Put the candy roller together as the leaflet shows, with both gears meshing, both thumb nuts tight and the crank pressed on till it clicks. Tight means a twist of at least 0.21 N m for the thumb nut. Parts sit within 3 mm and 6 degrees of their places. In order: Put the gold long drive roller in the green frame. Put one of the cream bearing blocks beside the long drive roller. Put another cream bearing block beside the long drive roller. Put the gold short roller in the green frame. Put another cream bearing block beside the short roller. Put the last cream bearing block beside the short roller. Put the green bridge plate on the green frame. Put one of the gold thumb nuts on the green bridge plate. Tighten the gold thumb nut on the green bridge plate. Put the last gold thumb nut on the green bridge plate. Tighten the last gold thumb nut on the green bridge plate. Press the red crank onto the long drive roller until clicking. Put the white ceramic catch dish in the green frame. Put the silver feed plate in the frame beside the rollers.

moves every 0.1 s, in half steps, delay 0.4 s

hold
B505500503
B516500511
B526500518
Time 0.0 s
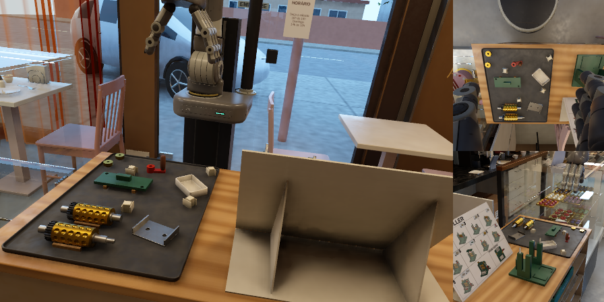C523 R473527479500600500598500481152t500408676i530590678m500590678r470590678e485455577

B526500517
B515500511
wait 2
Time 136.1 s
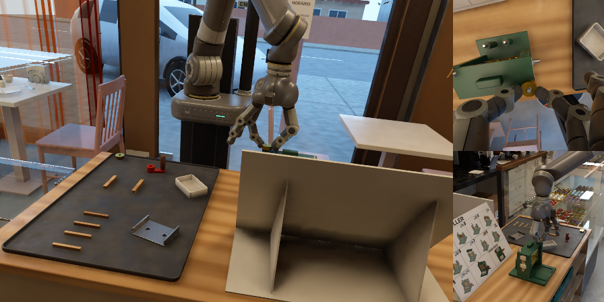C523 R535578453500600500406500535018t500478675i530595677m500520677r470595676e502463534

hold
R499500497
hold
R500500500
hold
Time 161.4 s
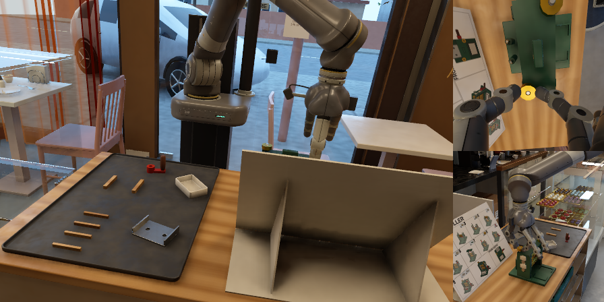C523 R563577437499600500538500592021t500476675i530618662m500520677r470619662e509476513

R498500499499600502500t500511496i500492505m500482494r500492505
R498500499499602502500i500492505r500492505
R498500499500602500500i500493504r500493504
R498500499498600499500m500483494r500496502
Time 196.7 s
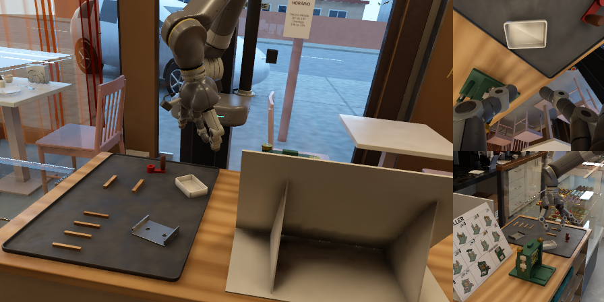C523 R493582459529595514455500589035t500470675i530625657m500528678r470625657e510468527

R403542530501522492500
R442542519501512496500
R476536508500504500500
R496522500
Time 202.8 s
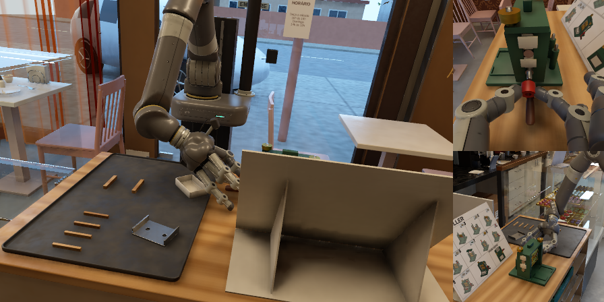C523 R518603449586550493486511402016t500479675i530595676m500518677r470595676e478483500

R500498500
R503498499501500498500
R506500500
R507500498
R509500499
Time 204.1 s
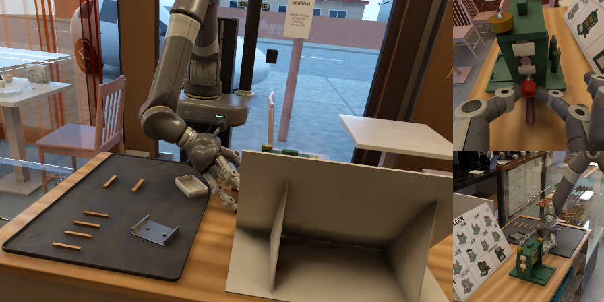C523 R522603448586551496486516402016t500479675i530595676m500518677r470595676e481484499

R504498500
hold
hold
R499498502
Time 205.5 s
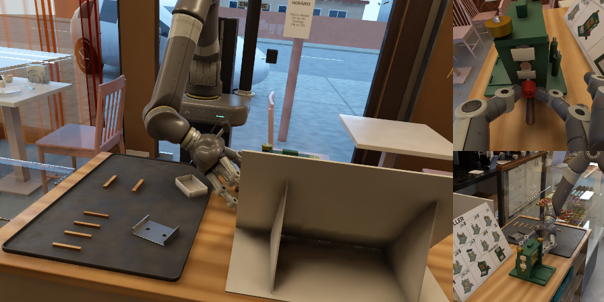C523 R524603448586551495486516402016t500479675i530595676m500518677r470595676e482483499

R499498502
hold
hold
hold
R500498500
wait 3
R497498501t500519492m500471487
R495498502502500501500t500506498m500491497
Rt500499500m500501500
R493496502t500498500m500502500
R482496504498500499500t500497500m500502500
R467496507t500495500i500502499m500503499r500502499
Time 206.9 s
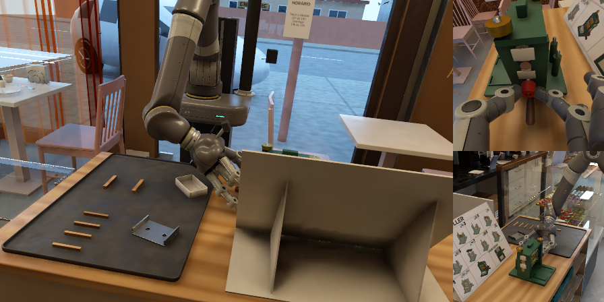C523 R524603448586551496486516402017t500479675i530595676m500518677r470595676e482483499

R461494507t500486501i500515491m500514500r500515492
R462494505501498503500t500478501i500521488m500522501r500520489
R467496503502494507500t500473501i500522486m500527501r500520488
R472496500501490515500t500473500i500514489m500526500r500515489
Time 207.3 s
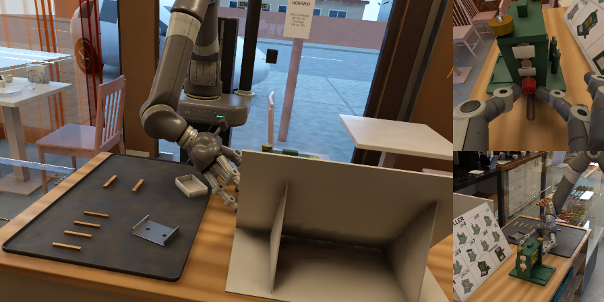C523 R522603448586551495485516402023t500476675i530595676m500522678r470595676e481483499

R470496500498478533500r500510492
R466496500498466552500i500505496r500507494
R467494498493458564500i500508493
R467494496487456570500
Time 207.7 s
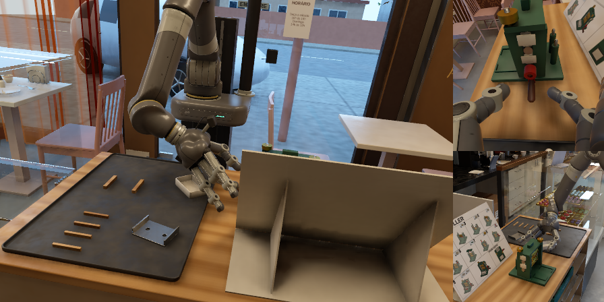C523 R513602449584554498487516402069t500454676i530618663m500546678r470615665e478482500

R470494500482454572500i500504496r500501499
R471494502478454571500r500501499e578470561
R471496502473456567500e565472567
R471498504470456564500i500504497e539470568
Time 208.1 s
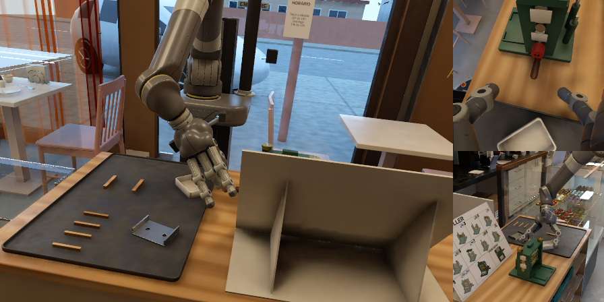C523 R505601450555582513508511401096t500440676i530622659m500559678r470624658e487476507

R466498505466460556500e527472565
R464498504467464549500i500503497e523478560
R468498505477472534500e512486541
R469498503487486517500e501492520
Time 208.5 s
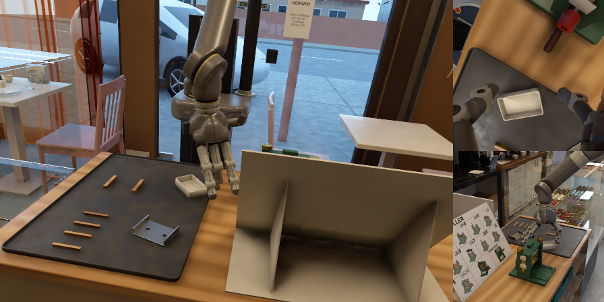C523 R497601450504600506537504407096t500439676i530621660m500559678r470624657e501470520

R474500501
R489502500
R499502502
hold
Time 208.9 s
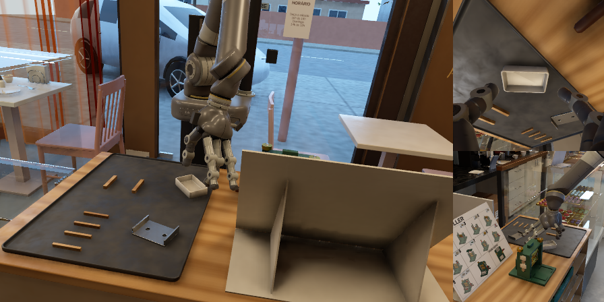C523 R489600450476596484557500418096t500439676i530625657m500559678r470625657e505465531

Rt500499500
R500506500t500497500m500503500
R500516500
R498528499
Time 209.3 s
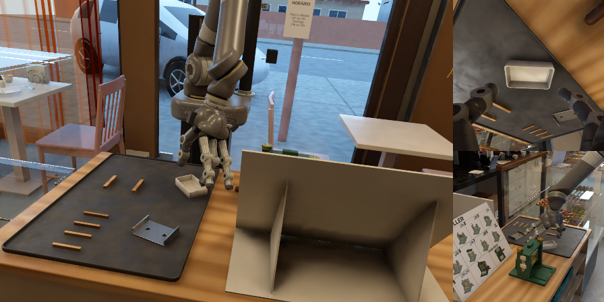C523 R486601450475595483557500418097t500439676i530625657m500559678r470625657e504464532

R498538499
R498536499t500499500
R498528499
R498516499
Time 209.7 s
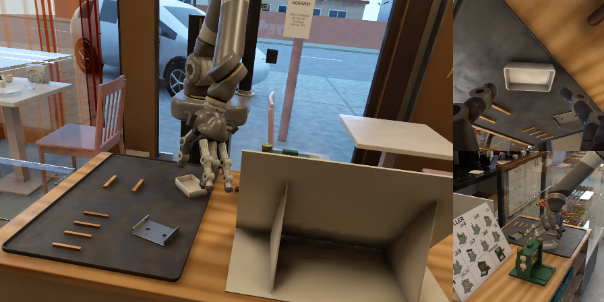C523 R486602450475595483557500418100t500437676i530625657m500561678r470625657e505465531

hold
R500500500
hold
Rt500501500m500499500
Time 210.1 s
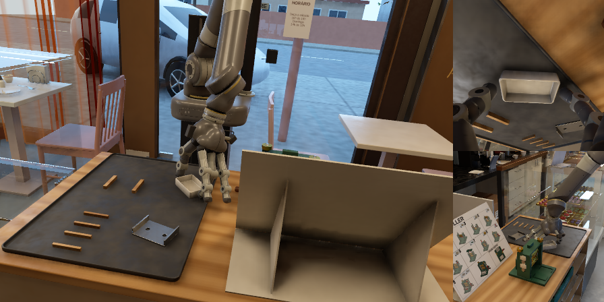C523 R486610450474595483557500418102t500437676i530625657m500561678r470625657e508468526

Rt500510500m500490500
Rt500512500m500487500
hold
Rt500496500m500499500
Rt500507500i500496504m500480498r500496503
Rt500520498i500493506m500462493r500493506
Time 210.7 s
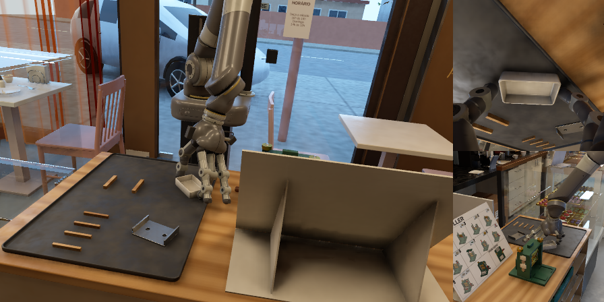C523 R486611450475595483557500418093t500441676i530625657m500557678r470625657e508469525

Rt500532496i500493506m500453488r500492506
R500498500i500492506m500456488r500492506
R500488500t500536494i500492506m500453486r500492506
R500476500t500534494i500492506m500454487r500492505
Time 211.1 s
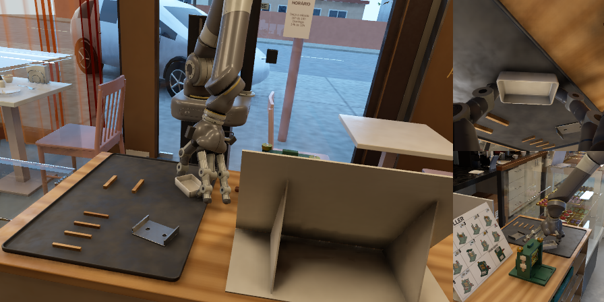C523 R486611450475595483557500418085t500442676i530623658m500550678r470622659e508469525

R504458517500494500500t500532495i500492505m500455488r500492505
R511440538500482500500t500531495i500492505m500456488r500492505
R524450569500468500500t500530496i500492505m500457489r500492505
R539478591500456500500t500529496i500492505m500458490r500492504
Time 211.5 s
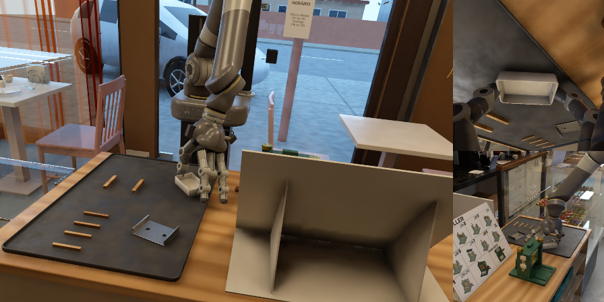C523 R486609450475595483557500418083t500443676i530614666m500549678r470613666e507468526

R562502587502448501500t500528496m500459490r500491504
R586510568502442501500
R601512548500442500500
R608510536500446500500
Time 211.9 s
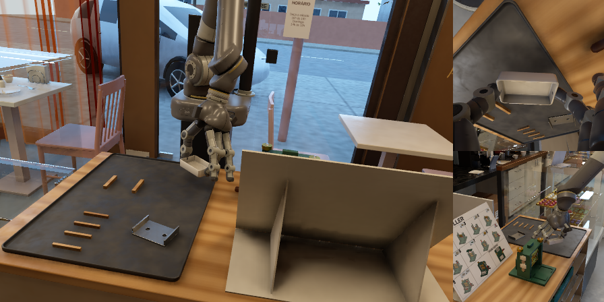C523 R490599461479595478571500430083t500443676i530604672m500550678r470603672e500461540

R612508527502456501500r500499501
R613508518503470499500r500499501
R614510504501484498500m500460490
R614510485501494498500m500458490
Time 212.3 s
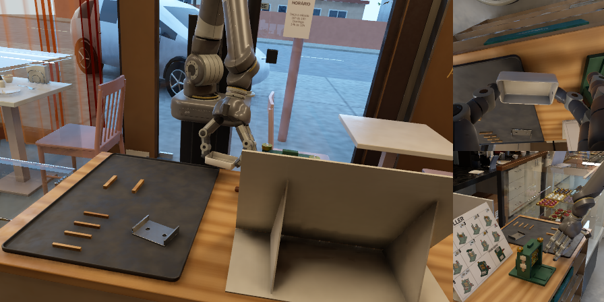C523 R510601475489595470594500466083t500443676i530599675m500550678r470596675e494457552

R601508459t500533495m500453487e571524464
R579504436t500534494m500451486
R552500436t500535494
R526500452
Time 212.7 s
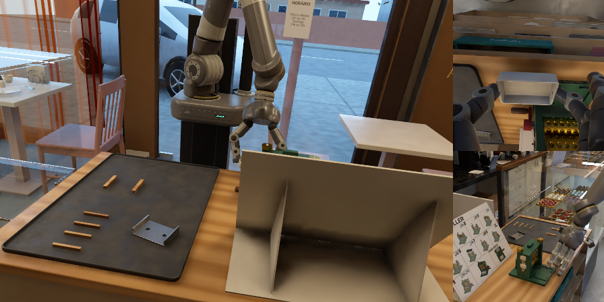C523 R535602477495595469599501486083t500444676i530599675m500550678r470595676e501459550

R510500474
R502498490
hold
hold
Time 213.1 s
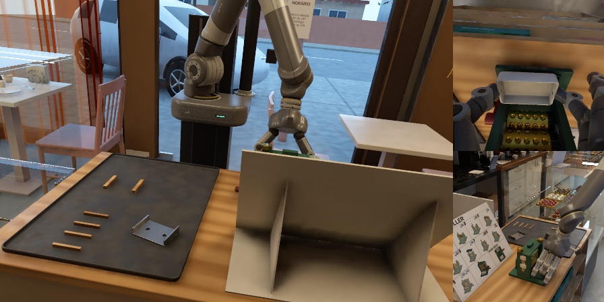C523 R550603465495595470599501486083t500444676i530599675m500550678r470595676e515464542

R500502500
R503510493
R505516487
R503512491
